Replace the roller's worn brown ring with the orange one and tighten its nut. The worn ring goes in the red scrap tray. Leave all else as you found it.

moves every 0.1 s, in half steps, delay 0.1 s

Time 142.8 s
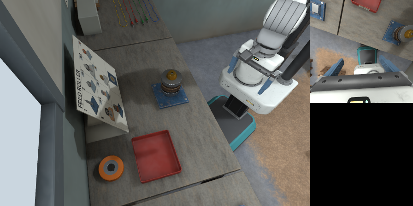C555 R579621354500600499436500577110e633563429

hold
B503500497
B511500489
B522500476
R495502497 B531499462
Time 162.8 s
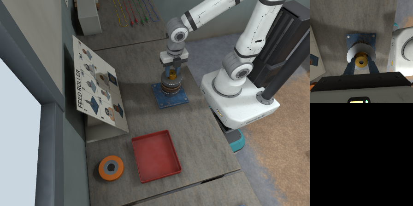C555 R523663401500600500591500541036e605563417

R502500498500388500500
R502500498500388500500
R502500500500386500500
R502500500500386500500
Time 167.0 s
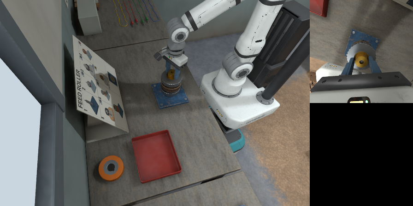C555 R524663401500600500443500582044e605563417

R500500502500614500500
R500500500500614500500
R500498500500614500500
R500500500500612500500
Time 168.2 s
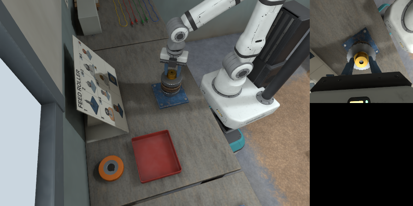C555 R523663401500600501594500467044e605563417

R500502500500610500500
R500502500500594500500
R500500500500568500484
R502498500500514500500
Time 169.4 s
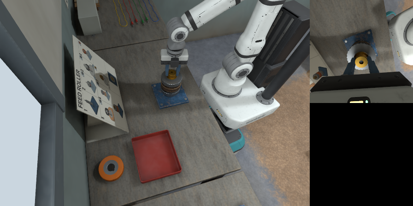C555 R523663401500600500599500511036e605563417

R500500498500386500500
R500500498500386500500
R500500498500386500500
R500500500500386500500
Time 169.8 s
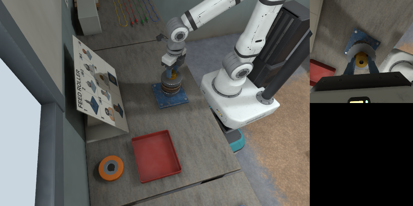C555 R523663401500600500559500581036e605563417

R500500500500386500500
R500500500500386500500
R500500500500386500500
R500500500500386500500
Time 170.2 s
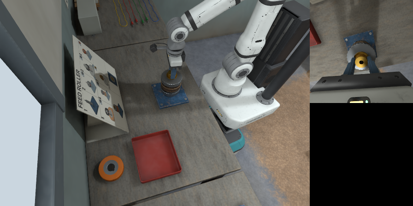C555 R523663401500600500479500598036e605563417

R500500500500386500500
R500500502500386500500
R500500502500386500500
R500500502500386500500
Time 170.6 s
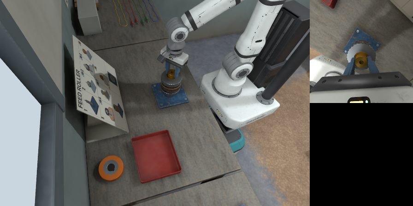C555 R523663401500600500413500550036e605563417

R500500502500386500500
R500498502500388500500
R500498502500388500500
R500500502500386500500
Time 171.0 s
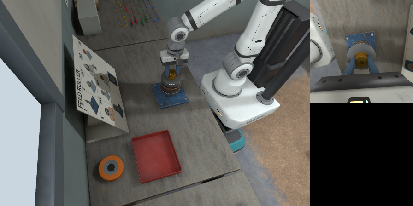C555 R523663401500600500405500469036e605563417

R500500502500386500500
R500500502500386500500
R500500502500390500500
R500500502500406500500
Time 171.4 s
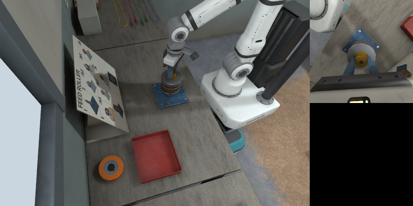C555 R523663401500600500459500409036e605563417

R500500502500428500500
R500500502500460500500
R500500502500486500500
hold
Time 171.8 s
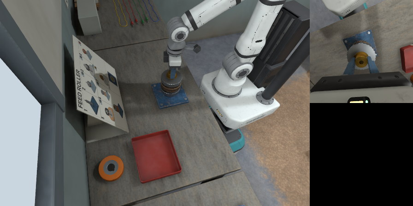C555 R523663401500600500501500400036e605563418

R500500502500500500500
hold
R500500502500506500514
R500500502500528500508
R500500500500556500500
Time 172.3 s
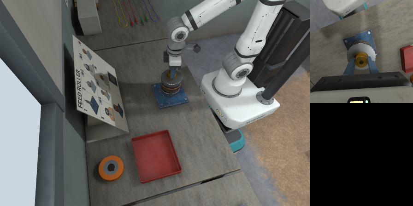C555 R523663401500600500499500400039e605563418

R500500500500584500500
R500498500500602500500
R500498500500612500500
R500500500500614500500
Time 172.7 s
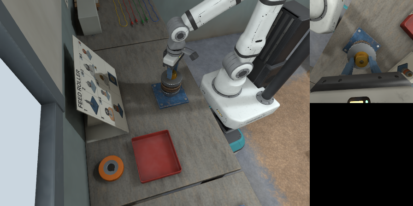C555 R523663402500600500439500421044e605563418

R500502500500614500500
R500502500500614500500
R500500500500614500500
R500498500500612500500
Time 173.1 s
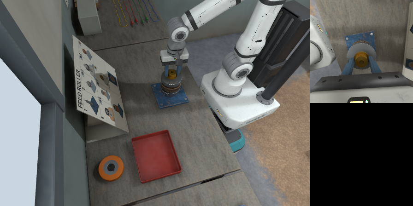C555 R523663402500600500400500493044e605563418

R500498500500612500500
R500500500500614500500
R500500500500614500500
R500500500500614500500
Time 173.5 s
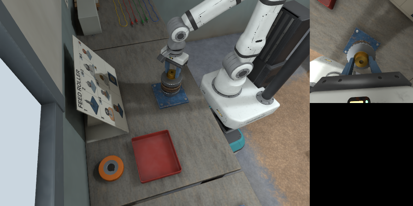C555 R524663402500600500428500569044e605563418

R500500500498614500500
R500500500498614500500
R500500500500612500500
R500498498500612500500
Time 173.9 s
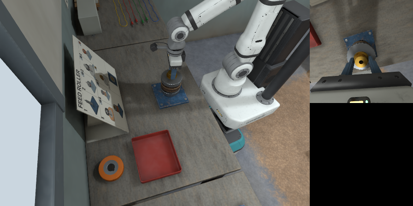C555 R524663401499600499503501600044e605563418

R500498498500614500500
R500500500500614500500
R500500502500614500500
R500500502500614500500
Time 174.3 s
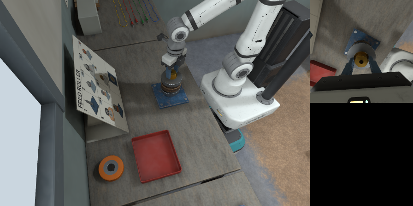C555 R523663401499600500576500565044e605563418

R500500500500614500500
R500500500500612500500
R500500498500612500500
R500500498500614500500
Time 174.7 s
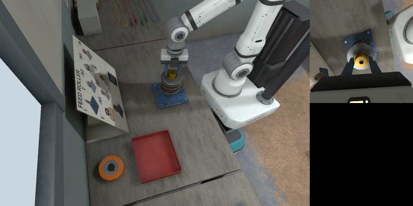C555 R523663401500600501599500488044e605563417

R500500500500614500500
R500500500500610502500
R500498500500594502500
R500498500500568500484
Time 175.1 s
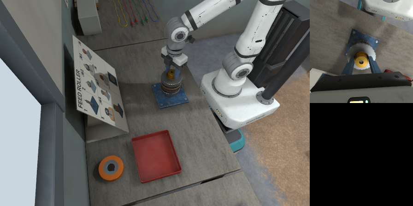C555 R523663401500600500559500420044e605563417

R500500500500520500500
R500500500500470500500
R500500500500428500500
R500500500500406500500
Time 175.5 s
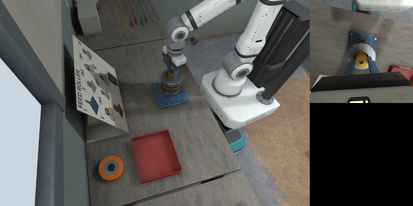C555 R523663401500600500557500418037e605563418

R500500500500396500500
R500500500500394500500
R500500500500394500500
R500500500500394500500
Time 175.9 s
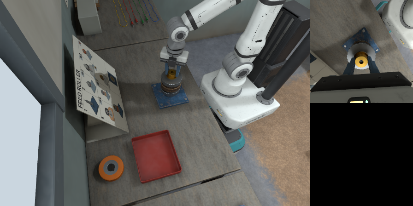C555 R523663401500600500598500480037e605563418

R500500500500394500500
R500500500500394500500
R500502500500394500500
R500502500500394500500
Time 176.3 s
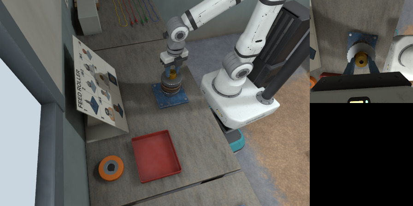C555 R523662401500600500584500554037e605563417

R500500500500394500500
R500500500500394500500
R500500500500396500500
R500502500500396500500
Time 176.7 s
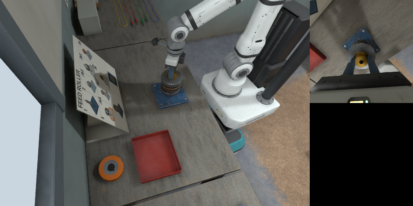C555 R524662401500600500522500598037e605563417

R500500500500394500500
R500500500500394500500
R500500500500394500500
R500500500500394500500
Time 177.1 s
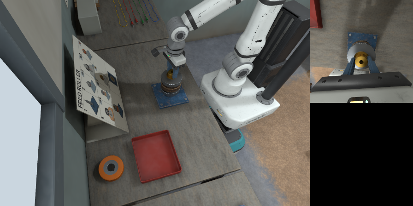C555 R524662401500600500447500585037e605563417

R500500500500394500500
R500500500500398500500
R500500500500416500500
R500500500500438500500
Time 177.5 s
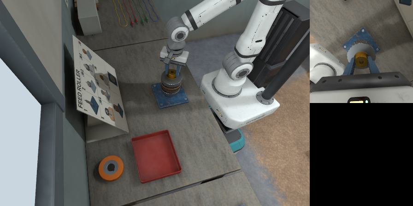C555 R523662402500600500403500526037e605563418

R500494500500452500500
R500490500500462500500
R500490500500478500500
R500496500500492500500
